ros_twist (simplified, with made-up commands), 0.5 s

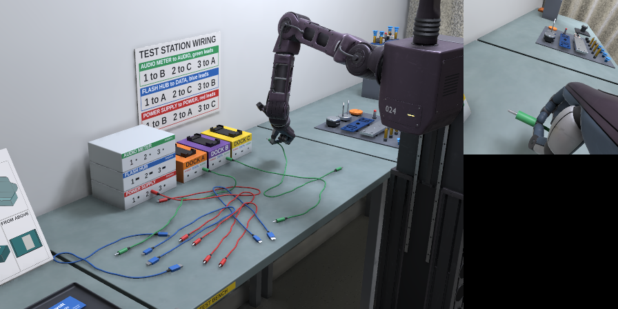R 46 -541 915, 10 -40 -91, -100 -2 -9, 0, tips 14 30 90, 16 44 91, 6 38 53, -8 36 47, -19 35 43. Base. Camera 1411 846 1642, -60 -71 -37, -77 64 1

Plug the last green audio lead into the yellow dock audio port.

twist: {linear: {x: 0.020, y: -0.065, z: -0.064}, angular: {x: 0.01, y: -0.01, z: 0.20}}
gripper: {position: 0.000}
thumb: {thumb_x: 0.000, thumb_y: 0.000, thumb_z: 0.000}
index: {index_x: 0.000, index_y: 0.000, index_z: 0.000}
middle: {middle_x: 0.000, middle_y: 0.000, middle_z: 0.000}
ring: {ring_x: 0.000, ring_y: 0.000, ring_z: 0.000}
little: {little_x: 0.000, little_y: 0.000, little_z: 0.000}
cmd_vel: {linear: {x: 0.000, y: 0.000}, angular: {z: 0.000}}
